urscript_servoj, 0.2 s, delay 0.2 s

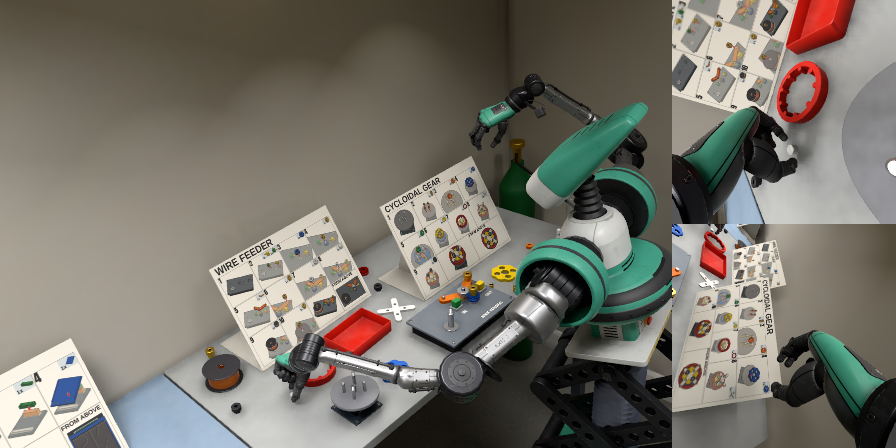R joints 121 81 -69 107 107 -78 -21, 486 -318 336, 31 -7 -95, 65 74 16, 32, tips 15 23 124, 24 70 125, 6 70 125, -10 40 66, -22 39 60. L joints 48 60 -12 63 80 -68 -70, 596 561 23, 23 25 -94, -74 68 0, 18, tips 16 -23 124, 15 -70 126, 6 -43 74, -10 -40 66, -21 -39 59. Torso joints 180. Base. Camera -353 1464 1169, 56 -68 -48, -81 -58 -12
servoj([2.1095, 1.4157, -1.2022, 1.8669, 1.8596, -1.3592, -0.3684]) # right
rq_move(170) # right
set_thumb([0.015, 0.023, 0.124]) # right
set_index([0.024, 0.070, 0.125]) # right
set_middle([0.006, 0.070, 0.125]) # right
set_ring([-0.010, 0.040, 0.066]) # right
set_little([-0.022, 0.039, 0.060]) # right
servoj([0.8330, 1.0389, -0.2053, 1.0942, 1.3937, -1.1859, -1.2181]) # left
rq_move(207) # left
set_thumb([0.016, -0.023, 0.124]) # left
set_index([0.015, -0.070, 0.126]) # left
set_middle([0.006, -0.043, 0.074]) # left
set_ring([-0.010, -0.040, 0.066]) # left
set_little([-0.021, -0.039, 0.059]) # left
set_torso([0.180])
set_base([0.000, 0.000, 0.0000])

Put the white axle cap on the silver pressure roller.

rq_move(169) # right
set_thumb([0.015, 0.022, 0.124]) # right
set_ring([-0.010, 0.040, 0.065]) # right
servoj([0.8233, 1.0312, -0.2040, 1.0856, 1.3935, -1.1732, -1.2291]) # left
rq_move(230) # left
set_thumb([0.016, -0.029, 0.124]) # left
set_index([0.016, -0.062, 0.126]) # left
set_middle([0.006, -0.043, 0.075]) # left
set_little([-0.021, -0.040, 0.060]) # left
set_base([0.000, 0.000, -0.0002])
